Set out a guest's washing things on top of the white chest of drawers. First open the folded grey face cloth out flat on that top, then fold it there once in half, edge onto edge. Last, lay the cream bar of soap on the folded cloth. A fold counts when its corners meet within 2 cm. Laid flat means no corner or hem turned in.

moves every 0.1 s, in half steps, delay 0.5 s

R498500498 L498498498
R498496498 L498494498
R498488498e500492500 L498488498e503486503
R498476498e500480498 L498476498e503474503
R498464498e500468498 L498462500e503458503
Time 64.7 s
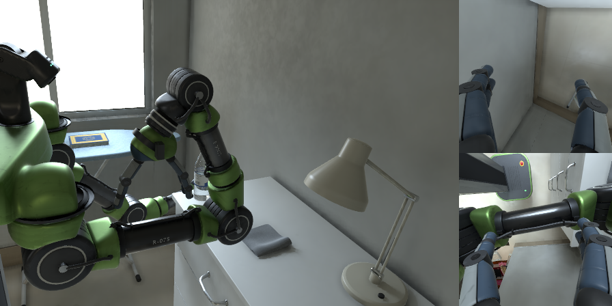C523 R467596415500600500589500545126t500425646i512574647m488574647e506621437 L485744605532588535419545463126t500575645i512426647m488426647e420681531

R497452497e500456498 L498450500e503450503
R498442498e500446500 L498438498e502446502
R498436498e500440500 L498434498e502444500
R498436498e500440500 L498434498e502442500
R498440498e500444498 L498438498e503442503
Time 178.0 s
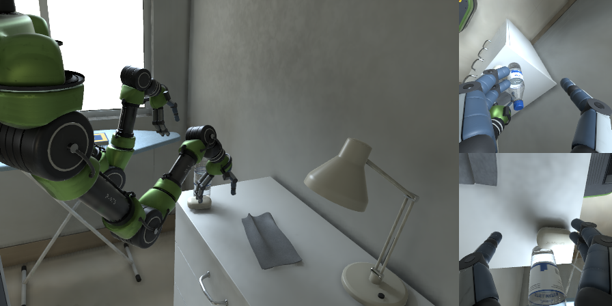C523 R499653523498600508409501458111t500435645i512564646m488564647e450633440 L453608565534592517532472590081t500550645i512452646m488451647e406641517

R476496497515510505500
R476498499515510505500
R476498499515510505500
R476498499517508508500
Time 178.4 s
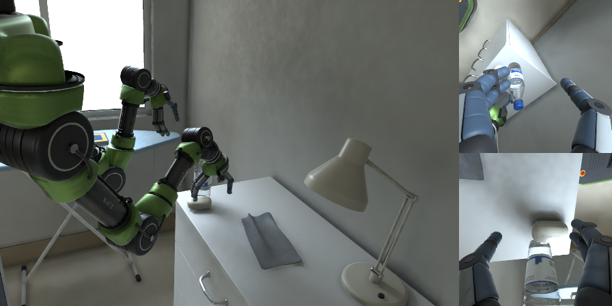C523 R495652524495598518407502463111t500435645i512564646m488564647e448636436 L453608565534592517532472590081t500550645i512452646m488451647e406641517

R474496498517508508500
R474498496517508506500
R476496497515508505500
R482498498511508505500
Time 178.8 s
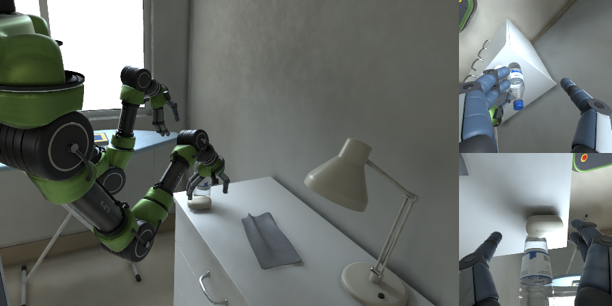C523 R491652524493596527405502469111t500435645i512564646m488564647e446638433 L453608565534592517532472590081t500550645i512452646m488451647e406641517

hold
hold
R498498498502500500500
hold
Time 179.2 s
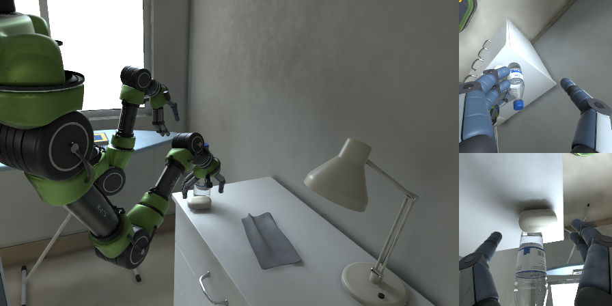C523 R487652524491593537404501473111t500435645i512564646m488564647e444641429 L453608565534592517532472590081t500550645i512452646m488451647e406641517

R499498496
R498504498
R497524505500498500500
R495542513
R494552519500498500500
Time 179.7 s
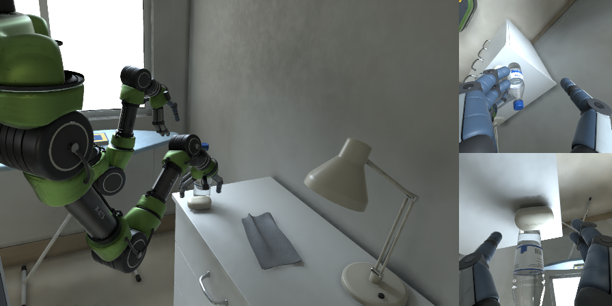C523 R486652525491591540403501476111t500435645i512564646m488564647e443641428 L453608565534592517532472590081t500550645i512452646m488451647e406641517

R494550517500498500500
R495542515
R499534512
R506526510
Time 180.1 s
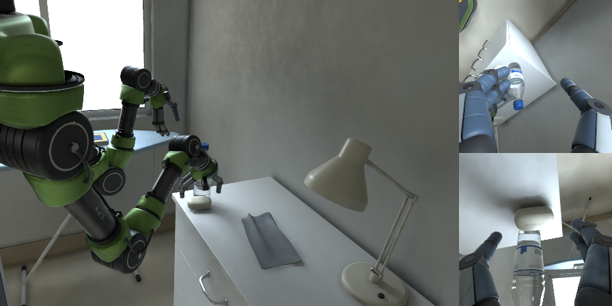C523 R485654525490591540403501475111t500435645i512564646m488564647e443642428 L453608565534592517532472590081t500550645i512452646m488451647e406641517

R516518510
R527510508
R533504507
R536500504
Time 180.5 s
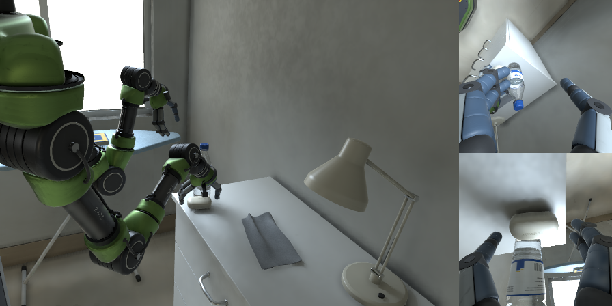C523 R485662529490591539403500474111t500435645i512564646m488564647e442642427 L453608565534592517532472590081t500550645i512452646m488451647e406641517

R538498504
R540496505
R538498504
R538498504
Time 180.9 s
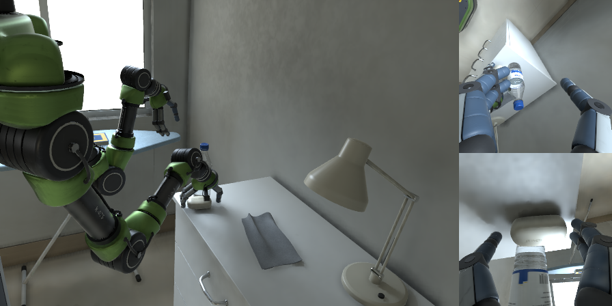C523 R488665531490591539403500474111t500435645i512564646m488564647e443641429 L453608565534592517532471590081t500550645i512452646m488451647e406641517

R534498503
R524498501
hold
hold
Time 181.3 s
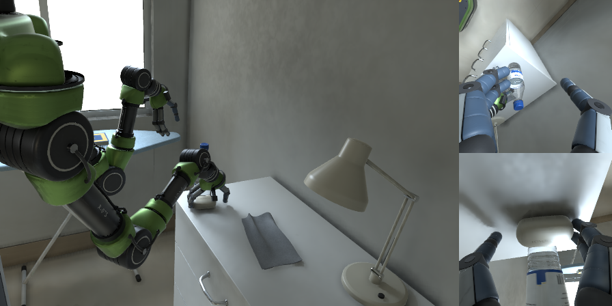C523 R494665532490591539403500474112t500435645i512564646m488564646e447639431 L453608565534592517532472590081t500550645i512452646m488451647e406641517

hold
Rt500502500i500498500m500498500
Rt500510500i500489500m500489500
Rt500512500i500487500m500488500
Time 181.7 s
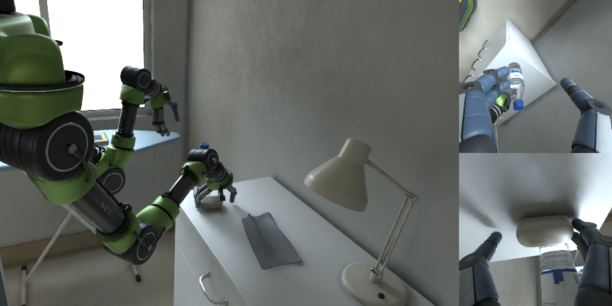C523 R499665533490591539403500474112t500435645i512564646m488564646e449638432 L453608565534592517532472590081t500550645i512452646m488451647e406641517

Rt500512500i500488500m500488500
Rt500512500i500487500m500488500
Rt500502500i500498500m500498500
Rt500504500i500496500m500497500
Rt500508500i500494500m500494500
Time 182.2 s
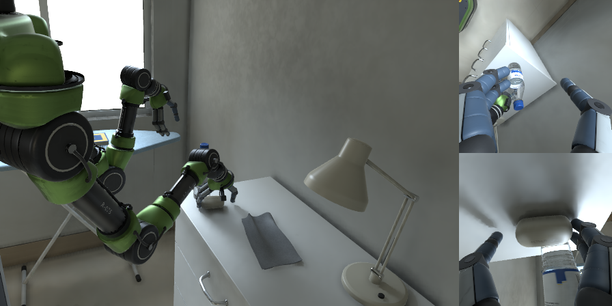C523 R499665533490591539403501474100t500441645i512558646m488558646e449638432 L453608565534592517532472590081t500550645i512452646m488451647e406641517

Rt500510500
Rt500511500i500491500m500492500
Rm500491500
hold
Ri500491500
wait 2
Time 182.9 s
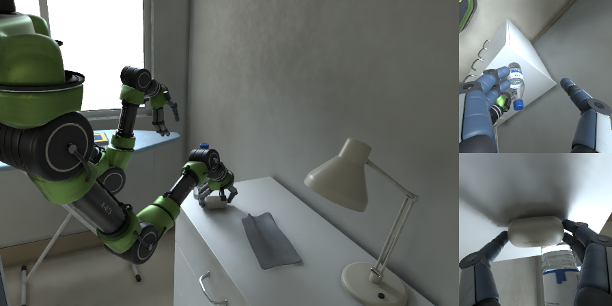C523 R499665533490591539403501474080t500451645i512548646m488548646e449638432 L453608565534592517532472590081t500550645i512452646m488451647e406641517

R504476491
R510456484
R517440477
R521440470
R532450458
R545464444
R559480429
R567490419500502500500
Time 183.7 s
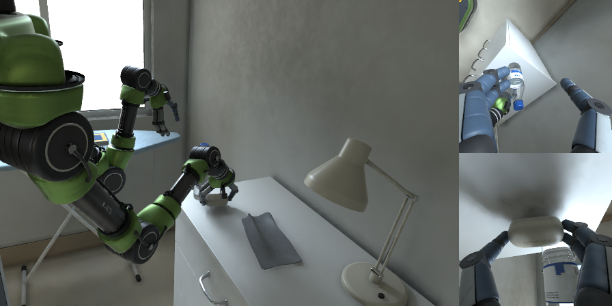C523 R501660531490591539403501474080t500451645i512548646m488548646e450637432 L453608565534592517532472590081t500550645i512452646m488451647e406641517

R573494412
R573498410
R573500410500502500500
R573498410
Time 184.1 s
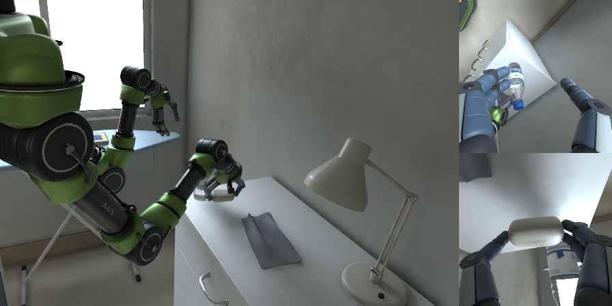C523 R508653523490591539403501474080t500451645i512548646m488548646e453638430 L453608565534592517532472590081t500550645i512452646m488451647e406641517

R573498410
R573498410500502500500
R573500412
R568502417500504500500
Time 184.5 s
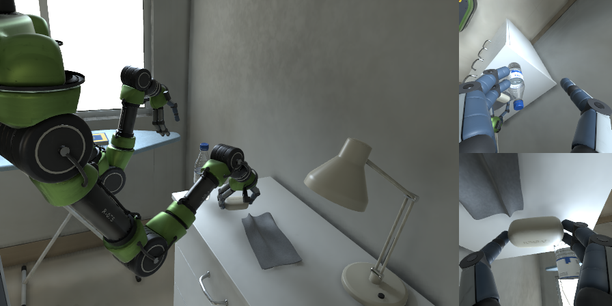C523 R520653509490591540403501475080t500451645i512548646m488548646e456639423 L453608565534592517532472590081t500550645i512452646m488451647e406641517

R556510431
R542520448
R529530463
R520536476
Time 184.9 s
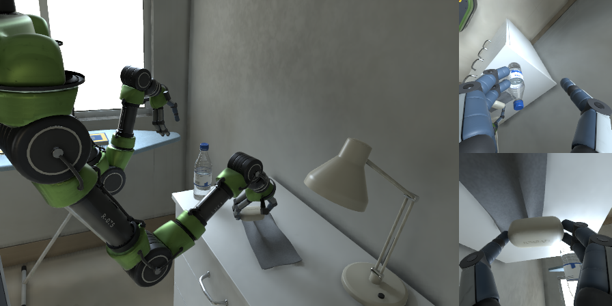C523 R532653494491591540403501476080t500451645i512548646m488548646e461640418 L453608565534592517532472590081t500550645i512452646m488451647e406641517

R512534484
R506528491500500498500
R502524492
R499522496
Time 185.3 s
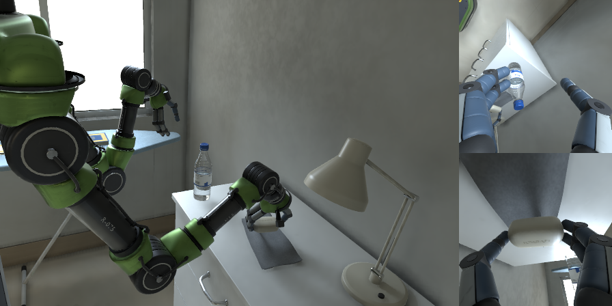C523 R541656484491591540403500477080t500451645i512548646m488548646e463640414 L453608565534592517532471590081t500550645i512452646m488451647e406641517

hold
hold
hold
hold
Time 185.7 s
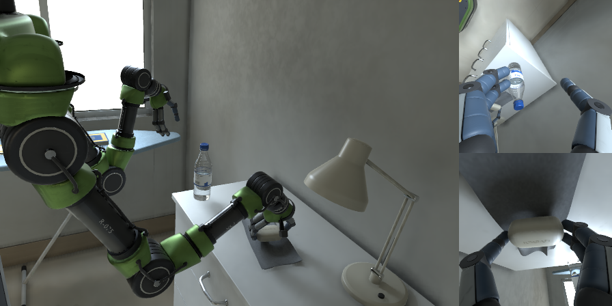C523 R542662483491591540403501477080t500451645i512548646m488548646e462641412 L453608565534592517532471590081t500550645i512452646m488451647e406641517

R498502498
R498504498t500505501i500496501m500496501
Rt500496501i500504501m500504501
Rt500490500i500510500m500510500
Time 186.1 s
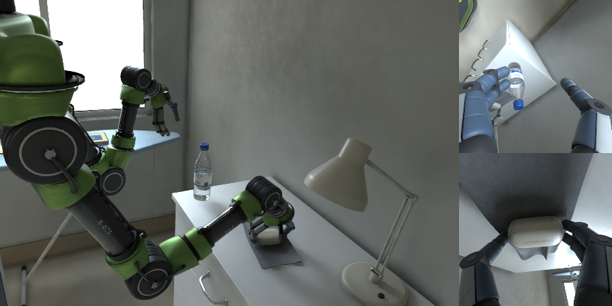C523 R542664483492591540403501477080t500451645i512548646m488548646e461642412 L453608565534592517532471590081t500550645i512452646m488451647e406641517

Rt500489500i500510500m500510500
Rt500492499
hold
R500496498t500499500
R502478490
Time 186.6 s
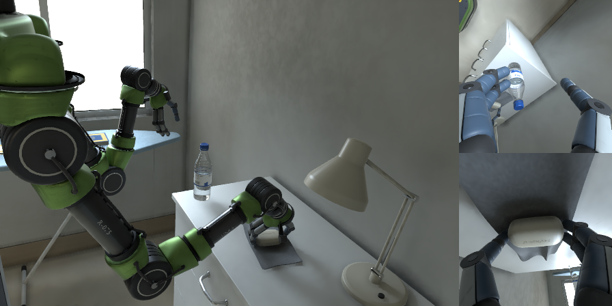C523 R542664482492591540403501477088t500447646i512552647m488552647e461642411 L453608565534592517532471590081t500550645i512452646m488451647e406641517

R502456480
R502440472
R502432466
R493432459496500499500
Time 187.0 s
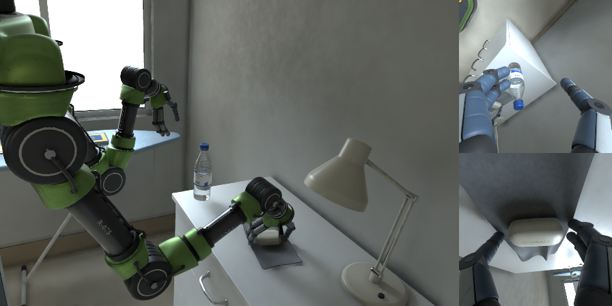C523 R542664482492591540403501477102t500439645i512559647m488559647e461642411 L453608565534592517532471590081t500550645i512452646m488451647e406641517

R480432452491500494500
R461436444482500490500
R445440434475500484500
R434444430471500483500
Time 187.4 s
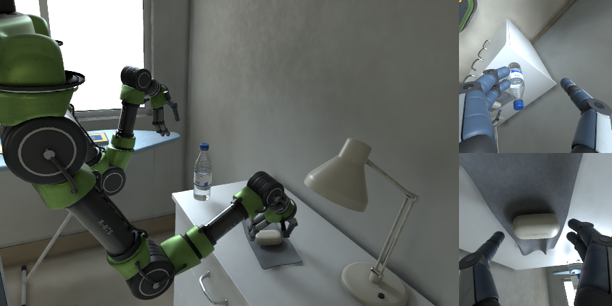C523 R543656479492591540403501477102t500439646i512559647m488559647e463641411 L453608565534592517532471590081t500550645i512452646m488451647e406641517

R429446425469500481500
R428448427469500481500
R430450427471500483500
R440458438474500486500
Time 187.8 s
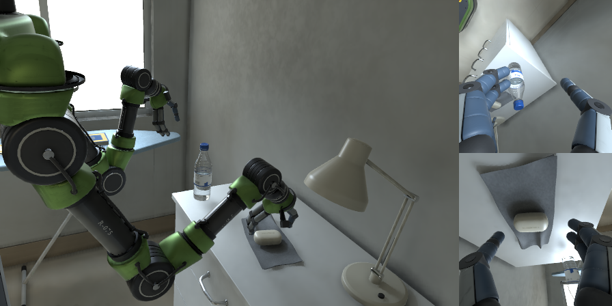C523 R538646470497595533403505477102t500439646i512559647m488559647e461642410 L453608565534592517532472590081t500550645i512452646m488451647e406641517

R452466450478500489500
R468480468485500493500
hold
R493496492
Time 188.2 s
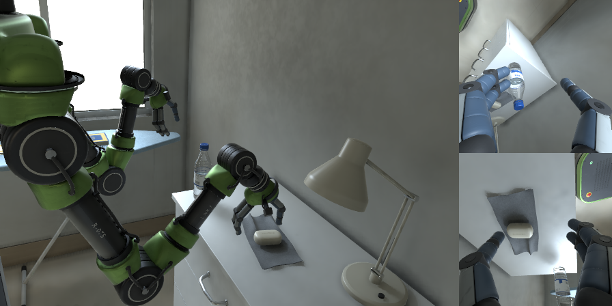C523 R527637458508598516404512476102t500439646i512559647m488559647e455645409 L453608565534592517532471590081t500550645i512452646m488451647e406641517

hold
hold
hold
hold
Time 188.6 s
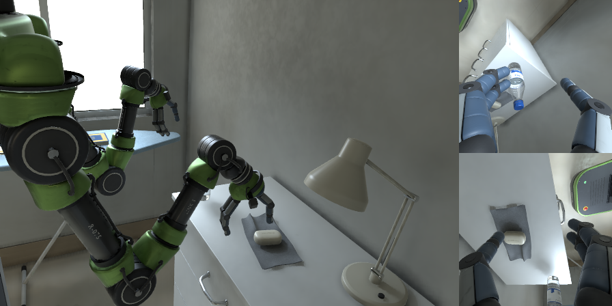C523 R521633451513599507404514475102t500439646i512559647m488559647e452646409 L453608565534592517532471590081t500550645i512452646m488451647e406641517

hold
hold
hold
hold
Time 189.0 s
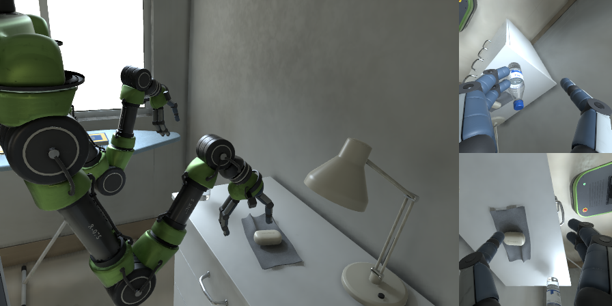C523 R521633451513599507404514475102t500439646i512559647m488559647e452646409 L453608565534592517532471590081t500550645i512452646m488451647e406641517

hold
hold
hold
hold
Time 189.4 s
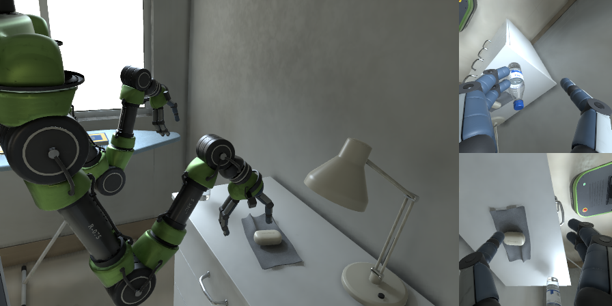C523 R521633451513599507404514475102t500439646i512559647m488559647e452646409 L453608565534592517532471590081t500550645i512452646m488451647e406641517

done
